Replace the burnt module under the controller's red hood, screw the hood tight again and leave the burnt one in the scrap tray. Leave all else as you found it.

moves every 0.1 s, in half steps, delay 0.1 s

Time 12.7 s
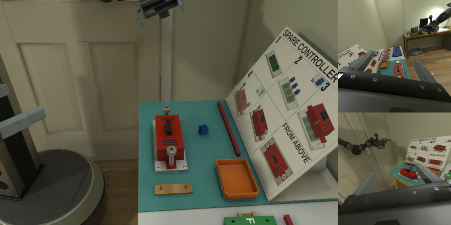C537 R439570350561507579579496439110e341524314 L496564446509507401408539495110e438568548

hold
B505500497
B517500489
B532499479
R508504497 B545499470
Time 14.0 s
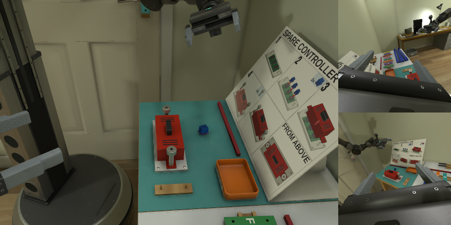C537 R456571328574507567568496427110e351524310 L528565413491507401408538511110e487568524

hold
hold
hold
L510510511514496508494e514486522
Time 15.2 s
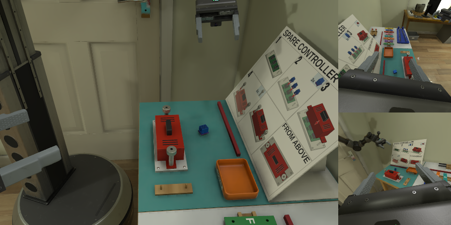C537 R455570329574507567568496426110e351524310 L534572426501545410401510505077e495559532

L522516534530480516494
L522516534529480513500
L521518532529480513493e526466501
L520518533529476513500e532454508
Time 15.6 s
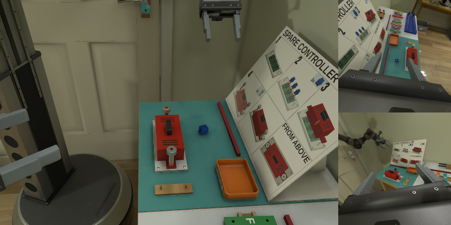C537 R455570329574507567568496426110e351524310 L539576433507563423400500491064e500552533

L522516534528476511494e534444513
L521516536526476510500e533442511
L523516537526474510493e531442505
L521516536525472507500e530440501
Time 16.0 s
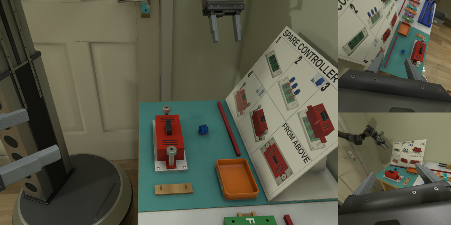C537 R455570329574507567568496427110e351524310 L544580441513578439404495473051e506542535

L521514536526472505493e528440495
L520514538526470505500e527442490
L520512533523472504500e522448486
L512508521514482502500e514468489
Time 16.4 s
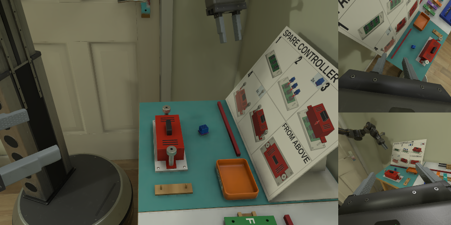C537 R455570329574507567568496426110e351524310 L548583448521588458412498452044e512529534

L505502509e505488494
Le501498498
hold
hold
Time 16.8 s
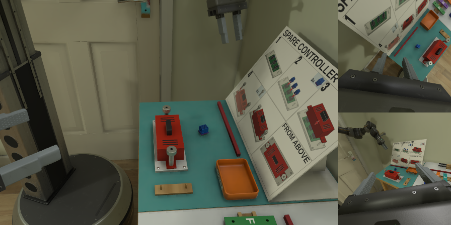C537 R455570329574507567568496427110e351524310 L549584450523590463415499447044e514525533

R499502502502500501500
R501506503503502503500
R504510506506502505500
R506516511511502509500
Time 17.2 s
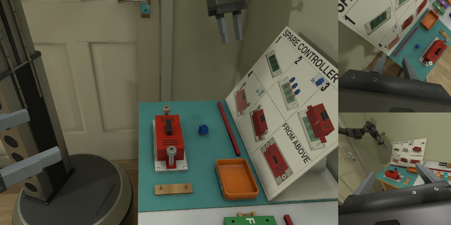C537 R455571329574507567567498426110e351525310 L549584450523590463415500447044e514525533

R510522518517504512500
R512528523519504515500
R515534529523504517500
R520538538526502521500e515538511
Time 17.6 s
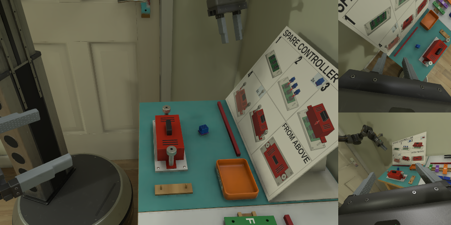C537 R457576333575506566565514425110e352530312 L549584450523590463415500447044e514525533

R528542550529502524500e523544513
R532542559532500526500e527550517
R539542573535496529500e535558520
R545540584536492532500e545560521
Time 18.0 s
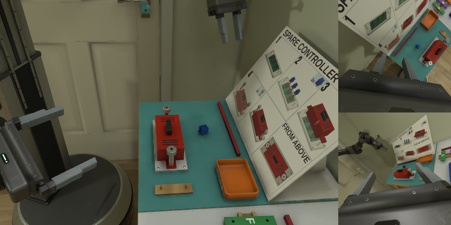C537 R463585345574504567560542431110e356540315 L549584450523590463415500447044e514525533

R551538600538490533500e555560523
R553532615537486535500e566558524
R556526627533480537500e577554524
R556518638531476538500e589548526
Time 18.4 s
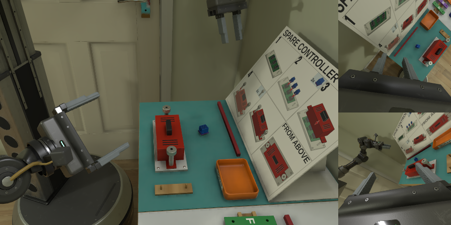C537 R474593367567501574551572453110e368554320 L549584450523590463415500447044e514525533

R553510648528472539500e601542529
R549502657523468541500e612534529
R540496661516464542500e623522530
R529490658507462543500e626508531
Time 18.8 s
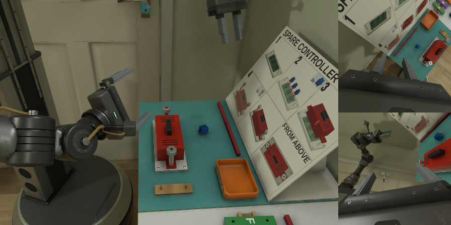C537 R486595400549503587534592479110e390563327 L549584450523590463415500447044e514525533

R517490655499460541500e632496534
R504492645489460539500e635482536
R494496629478460538500e634468535
R484500612471462535500e634454539
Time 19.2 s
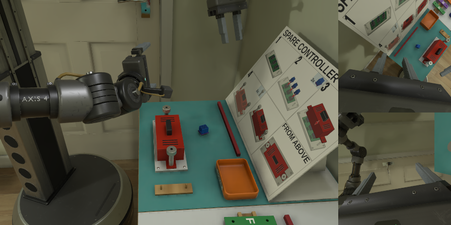C537 R488593432519515597510598482110e417563334 L549584450523590463415500447044e514525533

R479508589463466532500e627442540
R478516567454472528500e621430544
R480524544451476521500e610422544
R486526520446480517500e602414547
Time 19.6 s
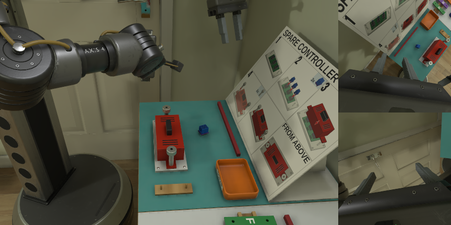C537 R484596450491544590495590456110e444552343 L549584450523590463415500447044e514525533

R493530497442486511500e589412545
R501528478441492504500e579408547
R511526461443496500500e569408547
R521520448444500497500e559410549
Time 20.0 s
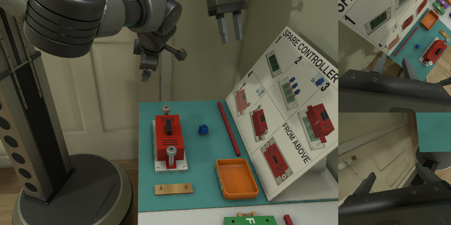C537 R484602448480575563495564423110e463534353 L549584450522590463415499447044e514525533

R529514441446502493500e547414546
R536504435450504490500e539418544
R539498434453506487500e530426540
R538492436460506486500e525434538
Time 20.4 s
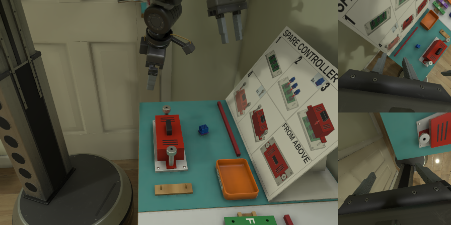C537 R490604435486594531495531405110e474516362 L549584450522590463415499447044e514525533

R537488442465506486500e519440535
R535486448470506488500e515450533
R529486456476506489500e511460525
R524488467483504490500e506472516
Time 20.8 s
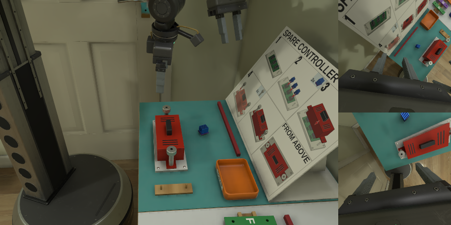C537 R498602423496600508492507401110e478503369 L549584450523590463415500447044e514525533

R514492478487502494500e504482515
R508494488493502497500
R502498496
hold
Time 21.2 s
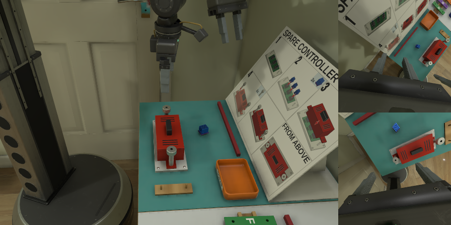C537 R501600419500600500490500400110e479498372 L549584450523590463415499447044e514525533

hold
R498524499500510500476
R499548497500520500460
R497560497500526500460
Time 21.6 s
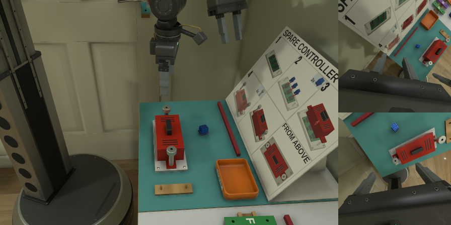C537 R501604419500600500485500401110e479500372 L549584450523590463415500447044e514525533

R499560497500526500460
R499560497500526500460
R500556496500526500462
R497546497501526498500
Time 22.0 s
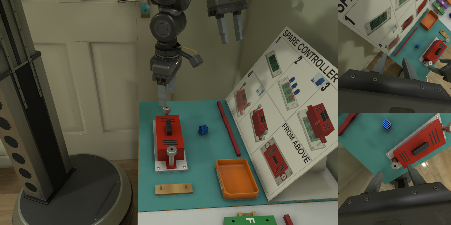C537 R501616418499600500466500406060e478511373 L549584450523590463415500447044e514525533

R498534499501524498481
R500528500500524500500 L500500500
R500526500500530500500
R500516500498560499500
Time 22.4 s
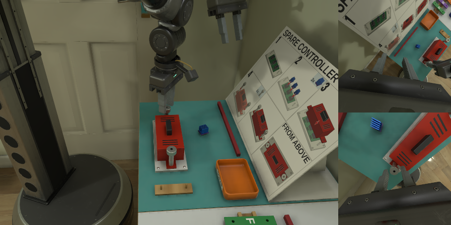C537 R501624418500600500449500414034e476519374 L549584450523590463415500448044e514525533

R500506500498590499500e491528491
R500500500500606500500
R500500500500610500500
R500500500500610500500e490524493
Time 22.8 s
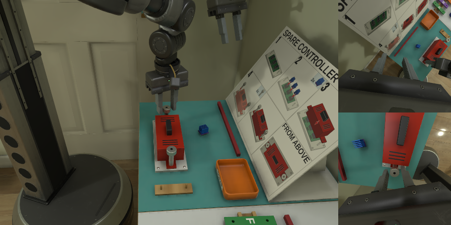C537 R501625418500600500407500463034e474525373 L549584450523590463415500447044e514525533

R498500499500610500500
R500498500500610500500
R500500500500610500500e490524498
R500500500500608500500e496510500
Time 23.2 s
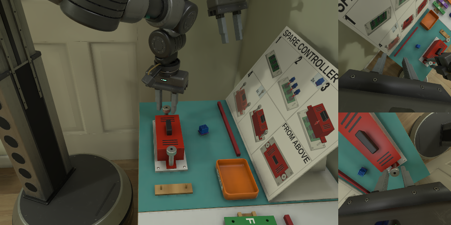C537 R501625418500600500409500542034e472531371 L549584450523590463415499447044e514525533

R498500499500610500500e500500500
R500500500500610500500e501502503
R500500500500602500500e503498503
R500500500500564500500
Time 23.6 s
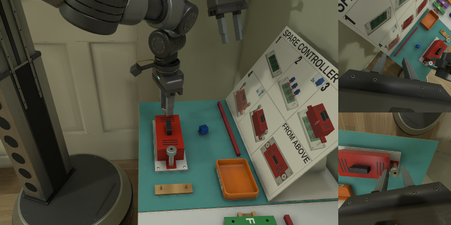C537 R501625418500600500468500595034e471532371 L549584450523590463415499447044e514525533

R500500500500526500500
hold
R500498500500500500466
hold
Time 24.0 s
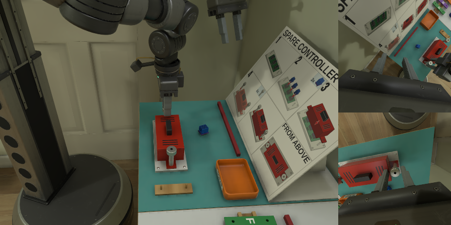C537 R501625417500600500488500599034e471532371 L549584450523590463415500447044e514525533

hold
hold
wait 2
R501500498500456500500
R501500498500412500500e512472503
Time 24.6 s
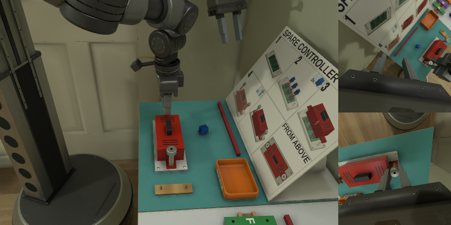C537 R501625418500600500487500599024e471532371 L549584450523590463415499447044e514525533

R500500500500394500500
R499500497500392500500
R499500497500392500500
R499500497500394500500e516464514
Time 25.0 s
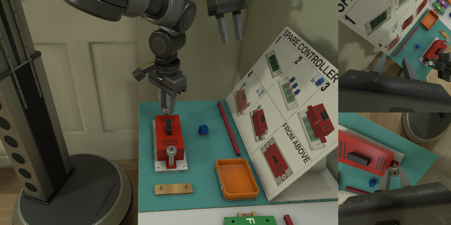C537 R501625418500600500426500567024e473527372 L549584450523590463415500447044e514525533

R498500499498394499500
R498500499498394499500
R498500499500394500500
R498500499500392500500
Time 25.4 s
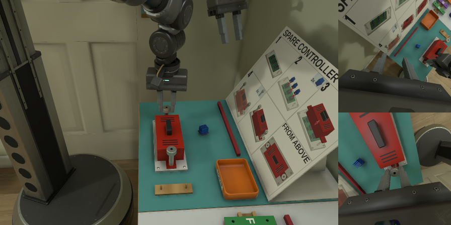C537 R501625418500600500400500496024e476520375 L549584450523590463415500447044e514525533

R498500499500394500500e505486509
R499500497500394500500e500500500
R499500497500396500500e499504497
R499500497500394500500e500500500
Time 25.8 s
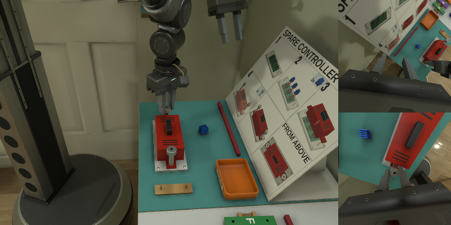C537 R501625418500600500433500426024e477517376 L549584450523590463415499447044e514525533

R498500499500394500500e500500500
R498500499500394500500e500500500
R499500497500392500500e499498497
R499500497500394500500e499500497
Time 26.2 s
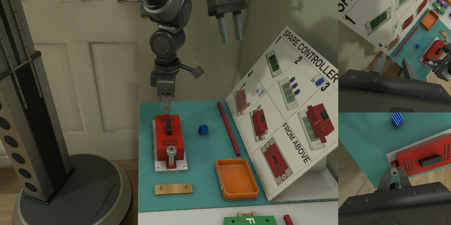C537 R501625418500600500505500400024e477517377 L549584450522590463415499447044e514525533

R499500497500394500500e499504497
R499500497500394500500e499498497
R499500497500394500500e500496500
R499500497500392500500e499500497
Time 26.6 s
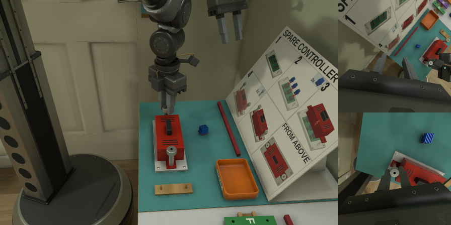C537 R501625418500600500574500433024e477517377 L549584450523590463415499447044e514525533

R499500497500394500500e498504495
R499500497500394500500e499500497
R499500497500394500500e500498500
R499500497500402500510
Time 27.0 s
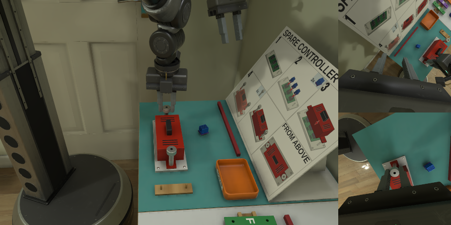C537 R501625418500600500600500505024e477517376 L549584450522590463415499447044e514525533

R499500497500436500507
hold
hold
R500498500500500500500
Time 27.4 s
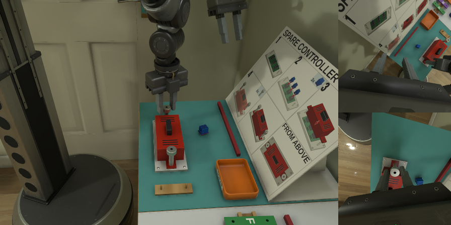C537 R501625417500600500586500550032e478515377 L549584450523590463415499447044e514525533

hold
hold
R500500504
hold
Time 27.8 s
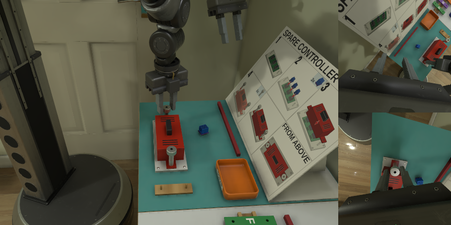C537 R501625417500600500586500550031e478515377 L549584450523590463415500448044e514525533

hold
hold
R499500497500546500500
R499500497500594500500
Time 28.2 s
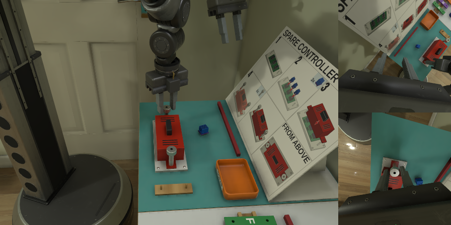C537 R501625418500600500586500550031e478515378 L549584450523590463415500448044e514525533

R501500498500612500500
R500500500500612500500
R500500500500614500500
R500500500500614500500
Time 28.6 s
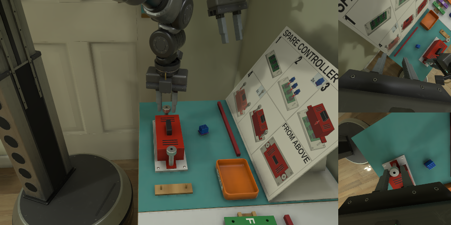C537 R501625418500600500598500478031e476521374 L549584450523590463415500447044e514525533

R500500500500614500500
R498500499500612500500
R498500499500612500500
R500500500500614500500
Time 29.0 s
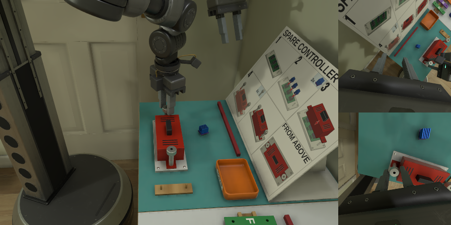C537 R501625418500600500549500413031e473528371 L549584450523590463415499447044e514525533

R500500500498612499500e494516499
R500500500497612501500e498506504
R499500502500612500500e501502503
R499500502500612500500e500498500
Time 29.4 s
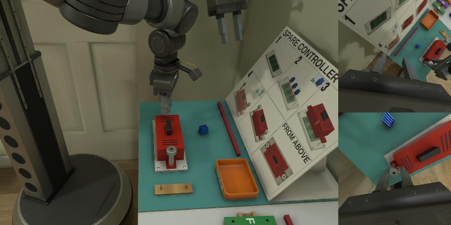C537 R501625417500600500467500405031e471532371 L549584450523590463415500447044e514525533

R500500500500612500500e500502500
R500500500500614500500e500500500
R498500499500614500500e502496501
R500500500500612500500e500498500
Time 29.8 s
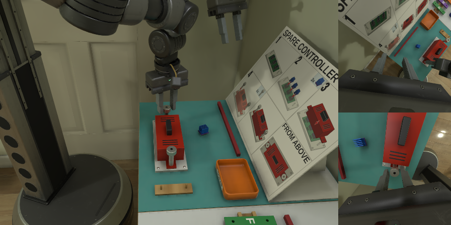C537 R501625418500600500408500461031e471532371 L549584450522590463415500447044e514525533

R500500500500614500500e500500500
R500500500500612500500e500502500
R500498500500612500500e500500500
R498500499500614500500e500500500
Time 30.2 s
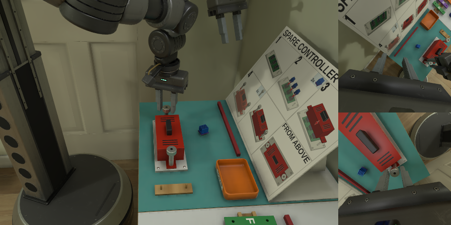C537 R501625418500600500409500541031e471532371 L549584450523590463415500447044e514525533

R500500500500614500500e498502499
R500500500500612500500e500500500
R500500500500614500500
R500500500500604500500e492516498
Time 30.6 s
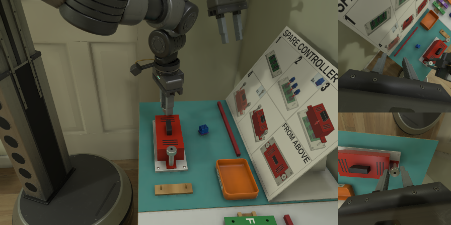C537 R501625418500600500471500596031e471532371 L549584450523590463415500447044e514525533

R498500499502568501500
hold
hold
R500500500500500500469
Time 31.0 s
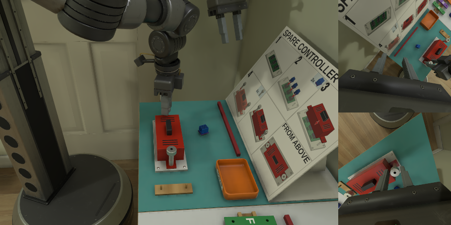C537 R501625418500600500521500598031e470535370 L549584450523590463415500447044e514525533

hold
hold
hold
R498500499
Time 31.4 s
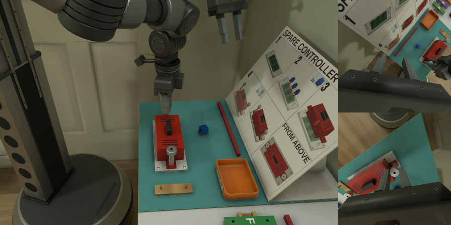C537 R501625418500600501521499598024e470535371 L549584450523590463415499447044e514525533

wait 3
R498500499500452500500
R498500499498406499500
R498500499498388499500e515468505
R498500499500386500500
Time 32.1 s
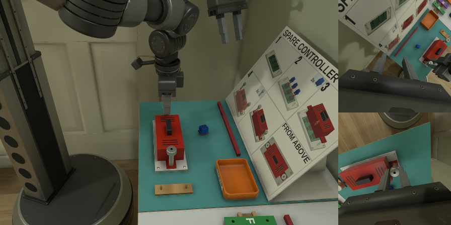C537 R501625418500600500488500599024e471533371 L549584450523590463415500447044e514525533

R498500499500386500500
R498500499498386499500
R498500499498386499500e514466513
R498500499498386499500
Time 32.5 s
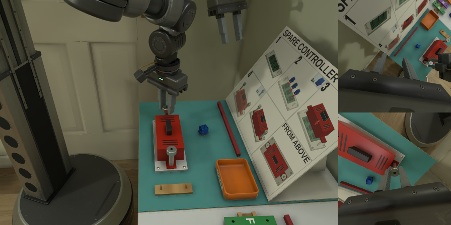C537 R501625418500600501418500557024e473527372 L549584450523590463415499447044e514525533

R498500499498386499500
R499500497498386499500
R499500497500386500500e515462520
R499500497500388500500e509476513
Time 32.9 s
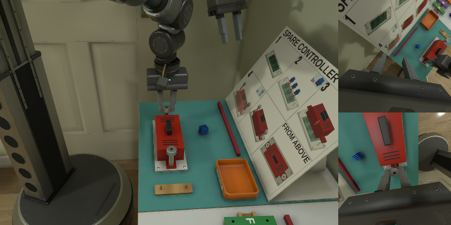C537 R501625418500600500403500477024e476520374 L549584450523590463415499447044e514525533

R499500497498388499500e502494505
R499500497498386499500e501500503
R499500497500386500500e501500503
R499500497500386500500e500502500
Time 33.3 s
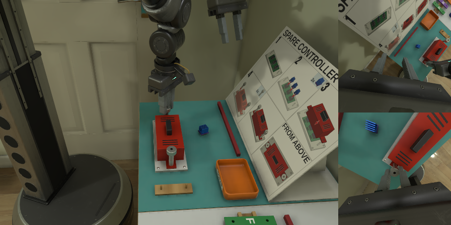C537 R501625418500600500452500413024e477517376 L549584450523590463415499447044e514525533

R498500499500388500500e500502500
R500500500500388500500e501498503
R500500500500388500500e501498503
R500500500500388500500e501500503
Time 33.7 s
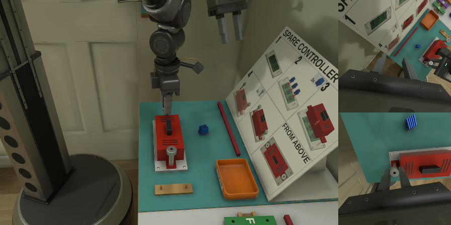C537 R501625418500600500533500406024e477517376 L549584450522590463415499447044e514525533

R500500500500386500500e500498500
R500500500500386500500e501498503
R498500499500386500500e500502500
R498500499500388500500e496504494
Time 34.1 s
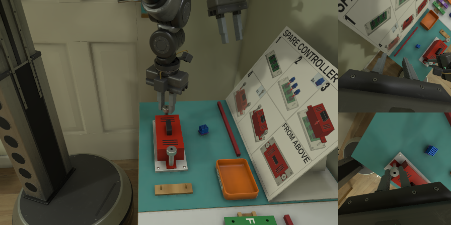C537 R501625418500600500592500461024e478516377 L549584450523590463415499448044e514525533

R498500499500388500500
R498500499500394500510e505484509
R498500499500434500507
R498500499500474500500
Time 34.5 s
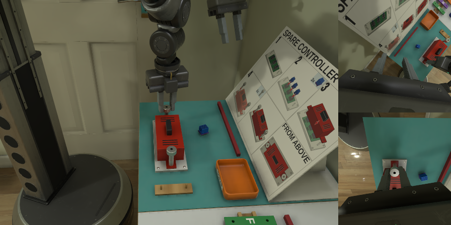C537 R501625418500600500592500540024e478515378 L549584450523590463415500447044e514525533

hold
hold
hold
hold
